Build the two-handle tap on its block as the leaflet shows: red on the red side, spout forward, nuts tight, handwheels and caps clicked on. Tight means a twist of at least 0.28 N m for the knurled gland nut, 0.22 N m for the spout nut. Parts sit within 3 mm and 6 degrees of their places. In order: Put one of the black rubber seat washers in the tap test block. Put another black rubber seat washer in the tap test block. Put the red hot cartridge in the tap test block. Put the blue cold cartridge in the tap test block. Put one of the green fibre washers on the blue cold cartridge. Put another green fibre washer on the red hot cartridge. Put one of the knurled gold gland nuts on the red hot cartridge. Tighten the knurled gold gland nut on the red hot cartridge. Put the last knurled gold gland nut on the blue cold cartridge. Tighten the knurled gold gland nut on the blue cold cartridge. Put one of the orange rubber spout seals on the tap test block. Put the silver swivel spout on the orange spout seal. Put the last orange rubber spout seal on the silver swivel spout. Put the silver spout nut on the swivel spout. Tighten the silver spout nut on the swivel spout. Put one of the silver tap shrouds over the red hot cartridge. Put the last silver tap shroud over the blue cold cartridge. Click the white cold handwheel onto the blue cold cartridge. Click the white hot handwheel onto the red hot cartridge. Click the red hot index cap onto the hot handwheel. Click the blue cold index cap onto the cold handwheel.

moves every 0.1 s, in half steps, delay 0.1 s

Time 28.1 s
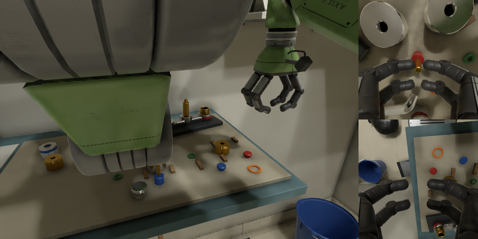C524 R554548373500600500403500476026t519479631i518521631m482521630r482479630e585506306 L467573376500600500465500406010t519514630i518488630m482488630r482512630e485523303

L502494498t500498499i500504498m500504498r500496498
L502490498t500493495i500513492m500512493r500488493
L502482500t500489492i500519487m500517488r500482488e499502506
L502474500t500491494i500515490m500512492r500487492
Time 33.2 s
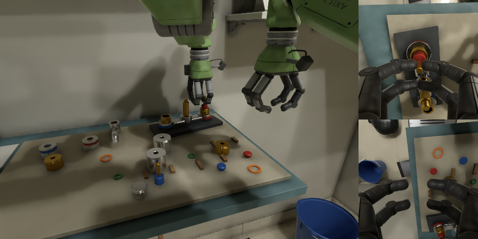C524 R554547373500600500403500476026t519479631i518521631m482521630r482479630e585506306 L515562424501600500525500403005t518512630i518490630m482493630r482506630e503492348

R497488461 L499498496t500502500i500498500m500497500r500503500
R495494450 L501492496t500503500i500497500m500497500r500503500
R492500444 L501484496t500505500i500494500m500493500r500508500
R493506448 L498470498t500506500i500492500m500491500r500510500
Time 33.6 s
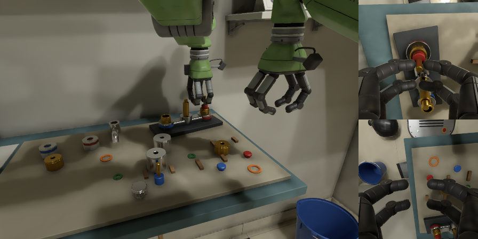C524 R553546364500600500403500476026t519479631i518521631m482521630r482479630e588506300 L515561423501600500525500403011t519515630i518488630m482490630r482510630e503492348

R495510460 L496462497t500504500
R496512475 L498464491500498500500m500495501r500505501
R498510489 L495470485500496500500
L488480467500492500500
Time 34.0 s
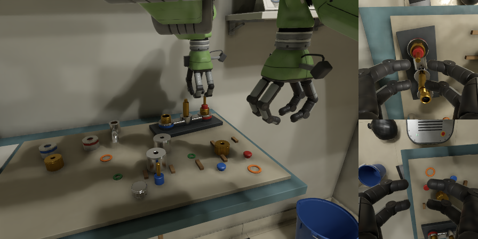C524 R553548357500600500403500476026t519479631i518521631m482521630r482479630e592507295 L515554423501600501526500403023t519520630i518481630m482481630r482519630e502491347

L479490449500486500500
R499498496 L469496427498480500500
L459498411498476502500
L456500396498472502500
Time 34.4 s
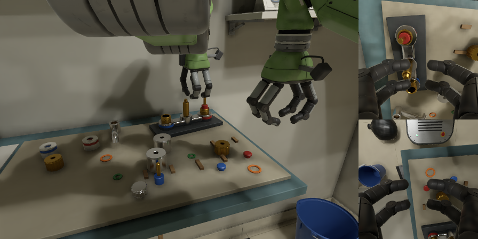C524 R553548357500600500403500476026t519479631i518521631m482521630r482479630e592507295 L510552411501600501537501407024t519520630i518480630m482481631r482519631e500497337

L456502388498470500500
L456504386498468500500
L458504386496468501500
L458508386496468501500
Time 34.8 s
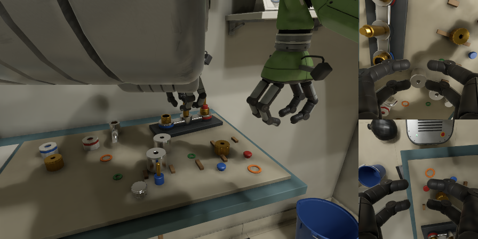C524 R553548357500600500403500476026t519479631i518521631m482521630r482479630e592507295 L501552388500600502556502417024t519520630i518480630m482481631r482519631e495505315

L458512388496468499500
L459512389496468499500
L461512391498470500500
L463514404498474502500
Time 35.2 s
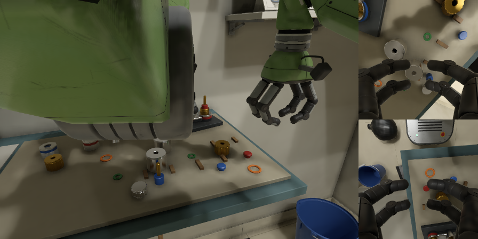C524 R553548357500600500403500476026t519479631i518521631m482521630r482479630e592507295 L493554365501600502574501432024t519520630i518480630m482481631r482519631e491508292

L466518419498478502500
L472520432496480501500
L476522443496484499500
L483524460498488500500
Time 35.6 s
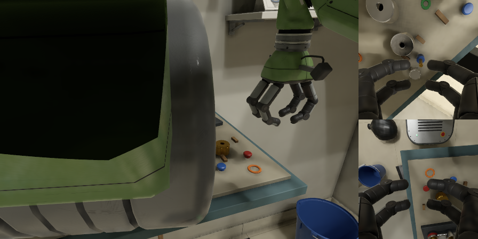C524 R552548357500600500403500476026t519479631i518521631m482521630r482479630e592507295 L487558348500600501584500445024t519520630i518480630m482481631r482519631e491508274

L491526474500492500500
L495522485500496502500
L498516491
hold
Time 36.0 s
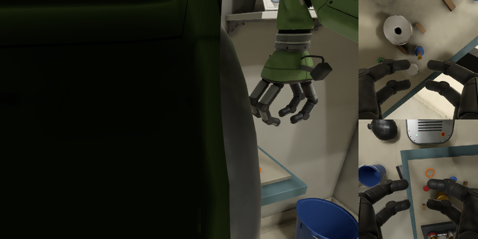C524 R552548357500600500403500476026t519479631i518521631m482521630r482479630e592507295 L484563343500600501586500449024t519520630i518480630m482481631r482519631e492510268

hold
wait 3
L502500500
hold
hold
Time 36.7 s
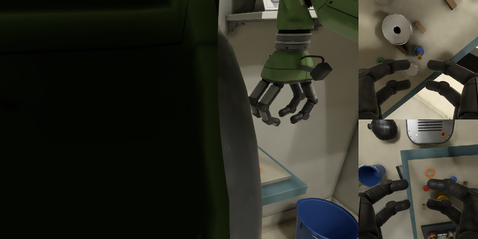C524 R552548357500600500403500476026t519479631i518521631m482521630r482479630e592508295 L485563343500600501586501449024t519520630i518480630m482481631r482519631e492510267

hold
L500504498
L500512498
L500524498
L501534496
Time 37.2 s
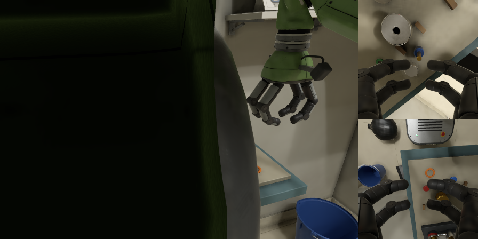C524 R553548357500600500403500476026t519479631i518521631m482521630r482479630e592508295 L485564343500600501586501449024t519520630i518480630m482481631r482519631e492510267

L501536496
L502530498
L502520498
L502512498
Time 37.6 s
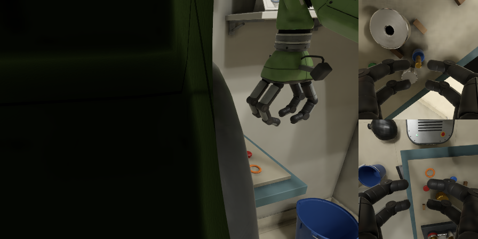C524 R552548357500600500403500476026t519479631i518521631m482521630r482479630e592508295 L485572343500600500586500449024t519520630i518480630m482481631r482519631e492513267

hold
L500502498
hold
hold
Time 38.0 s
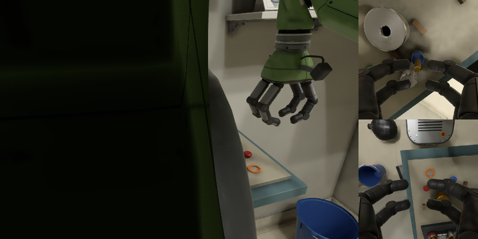C524 R553548357500600500403500476026t519479631i518521631m482521630r482479630e592508295 L485573343500600501586500449024t519520630i518480630m482481631r482519631e492513266

Lt500496500i500502500m500503500r500497500
Lt500494500i500505500m500505500r500495500
Lm500505500r500495500
L500498500t500497500i500505500m500505500r500495500
Lt500498500i500505500m500505500r500495500
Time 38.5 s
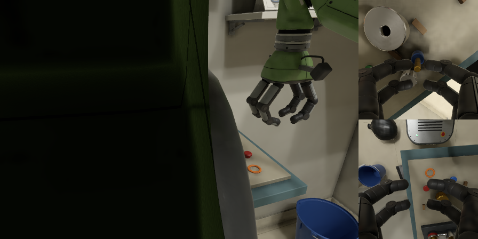C524 R552548357500600500403500476026t519479631i518521631m482521630r482479630e592508295 L485573343500600501586501449015t519515630i518484630m482485631r482515631e492513266

L500500500t500498500i500505500m500504500r500496500
Lt500497500m500503500r500497500
Lt500499500i500500501m500501500r500499500
L500496498t500496497i500508495m500508495r500492495
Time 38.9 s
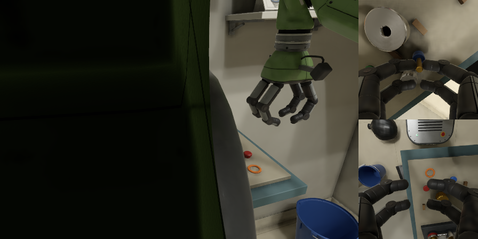C524 R552548357500600500403500476026t519479631i518521631m482521630r482479630e592508295 L485573343500600501586500449007t519512630i518489630m482490631r482510631e492513266

L500490498t500491494i500515490m500515490r500485490
L500480498t500490493i500517488m500516489r500484489
L500470500t500492495i500513492m500511493r500489493
L501462506500502500500t500492496i500513493m500511494r500489494
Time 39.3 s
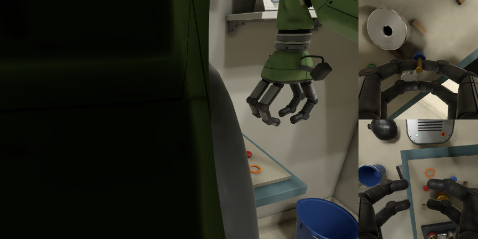C524 R552548357500600500403500476026t519479631i518521631m482521630r482479630e592508295 L485571343500600501586501449004t519511629i518491629m482494628r482506628e492512266

L502458513500506500500t500493497i500512494m500508496r500491496
L501456527498510500500t499494497i500510495m500507497r500493497
L498458544498516500500t499495498i500508496m500505498r500494498
L499464561500522500500t500497499i500506497m500504499r500496499
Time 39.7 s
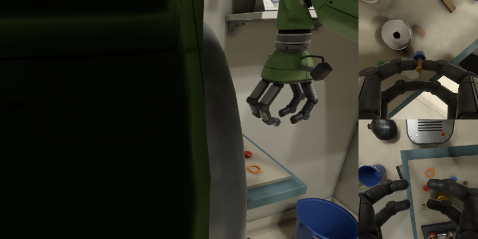C524 R553548357500600500403500476026t519479631i518521631m482521630r482479630e592508295 L485563346500600501584500446004t519511630i518491630m482494628r482506628e492510270

L501472571500526500500t500498499i500505498m500502500r500498499
L503480584500532500500t500498499i500503498m500501500r500499499
Re500498500 L501484594500536500500t500499500i500502499e494502597
Re500496500 L497484603502540498500m500499500r500500499e493500602
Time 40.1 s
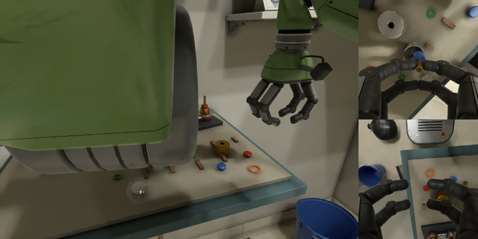C524 R552548357500600500403500476026t519479631i518521631m482521630r482479630e592508295 L485557361500600500572500431005t518512630i518491630m482494629r482506629e490508286

L496480609502542498500t500499499i500502499r500501500
L497480607502542500500t500499499i500501499
L499484604502540500500
L501488592504536501500i500503498m500502499r500498499
